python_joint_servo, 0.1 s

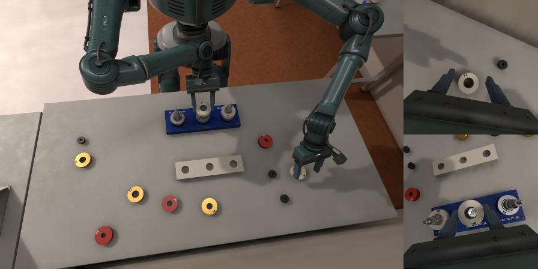R joints 82 11 -108 126 -134 93 119, 338 1 110, 49 1 -87, 0 -100 -1, 54. L joints 84 48 -111 80 -118 44 59, 608 336 61, 49 8 -87, 17 -99 1, 71. Torso joints 466. Base. Camera 729 -79 787, -39 8 -92, 13 99 3
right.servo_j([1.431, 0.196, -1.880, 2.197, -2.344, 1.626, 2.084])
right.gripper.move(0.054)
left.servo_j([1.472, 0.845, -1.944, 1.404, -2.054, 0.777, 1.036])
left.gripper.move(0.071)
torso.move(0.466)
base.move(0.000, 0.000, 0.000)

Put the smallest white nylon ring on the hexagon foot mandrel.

right.servo_j([1.404, 0.195, -1.911, 2.178, -2.387, 1.607, 2.089])
right.gripper.move(0.044)
left.servo_j([1.472, 0.844, -1.944, 1.406, -2.057, 0.781, 1.045])
